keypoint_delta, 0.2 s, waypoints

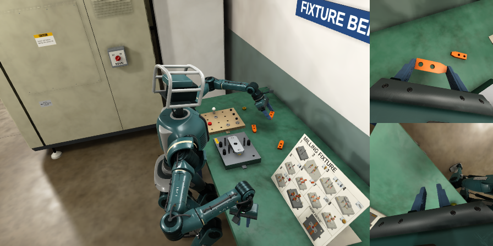R 142 1019 668, -1 100 0, -95 -1 32, 27. L 443 954 1380, 53 81 -26, -44 0 -90, 76. Base. Camera 1085, -6 57 82, 99 11 0

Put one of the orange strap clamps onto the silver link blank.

R500500500500501500500500500 L465500474472500494495500456 B500500500
